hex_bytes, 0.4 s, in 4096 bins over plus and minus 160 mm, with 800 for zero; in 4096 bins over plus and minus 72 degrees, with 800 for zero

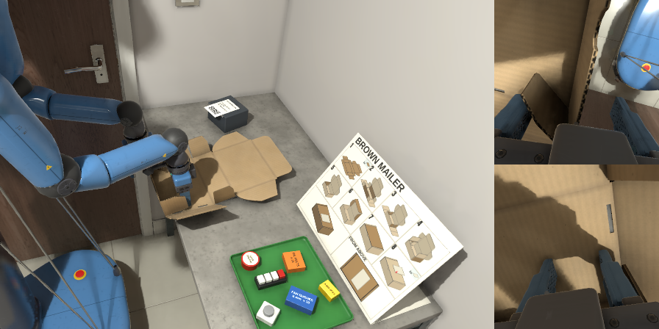R -118 910 856, 9 100 4, 37 0 -93, 56. L -250 897 960, 13 99 7, -91 15 -39, 94. Base. Camera 1726, 6 66 75, 100 -9 0

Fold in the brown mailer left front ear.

80080080080080080066D8367CF7F38247FF7F971D800800800
